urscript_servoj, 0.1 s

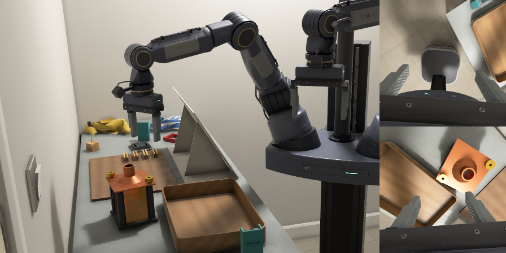R joints -7 42 -61 59 20 82 149, 517 -469 277, 0 -1 -100, -18 -98 1, 74. L joints -37 32 0 75 -16 86 39, 446 2 354, 0 0 -100, 0 -100 0, 110. Torso joints 594. Base. Camera 1642 215 700, -86 -41 -30, -42 91 -6
servoj([-0.1272, 0.7244, -1.0587, 1.0342, 0.3517, 1.4355, 2.5968]) # right
rq_move(84) # right
servoj([-0.6408, 0.5543, -0.0054, 1.3050, -0.2781, 1.4989, 0.6863]) # left
rq_move(0) # left
set_torso([0.594])
set_base([0.000, 0.000, 0.0000])

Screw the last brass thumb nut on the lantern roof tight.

servoj([-0.1267, 0.7233, -1.0586, 1.0354, 0.3510, 1.4361, 2.5958]) # right
rq_move(1) # right
set_base([0.000, 0.000, 0.0001])
